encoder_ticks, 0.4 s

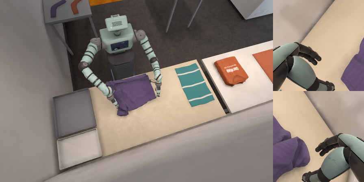R joints 105 55 -109 76 -98 39 -156, 666 -201 153, 0 0 -100, 97 26 0, 52, tips 13 7 105, 18 72 106, 3 72 105. L joints 56 27 -7 76 56 -100 42, 665 239 132, 0 0 -100, -100 9 0, 53, tips 12 -6 105, 18 -71 105, 3 -72 105. Torso joints 229. Base. Camera 1025 -131 1430, -32 12 -94, 29 96 3
3244,2669,810,2913,935,2492,272,52,13,7,105,18,72,106,3,72,105,2686,2351,1972,2914,2687,909,2524,53,12,-6,105,18,-71,105,3,-72,105,229,0,0,2048

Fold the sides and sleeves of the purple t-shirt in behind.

3244,2668,810,2912,936,2492,271,52,13,7,105,18,72,106,3,72,105,2656,2354,1979,2971,2702,874,2550,53,12,-6,105,18,-71,105,3,-72,105,229,13,0,2048
